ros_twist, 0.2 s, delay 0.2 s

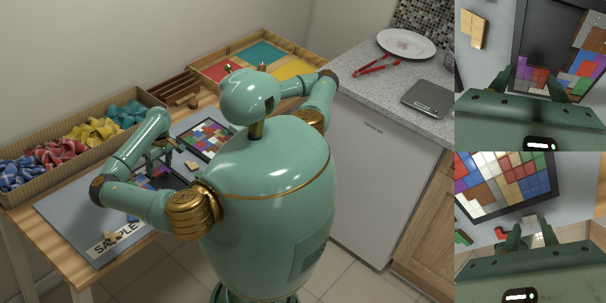R 350 -271 47, -1 0 -100, -9 -100 0, 40. L 476 7 36, 0 0 -100, 0 100 0, 70. Base. Camera -439 812 1215, 46 -59 -67, -73 -67 9

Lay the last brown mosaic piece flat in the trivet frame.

right_twist: {linear: {x: 0.000, y: 0.000, z: 0.000}, angular: {x: 0.00, y: 0.00, z: 0.00}}
right_gripper: {position: 0.040}
left_twist: {linear: {x: 0.002, y: 0.001, z: 0.024}, angular: {x: 0.00, y: 0.00, z: 0.00}}
left_gripper: {position: 0.070}
cmd_vel: {linear: {x: 0.000, y: 0.000}, angular: {z: 0.00}}
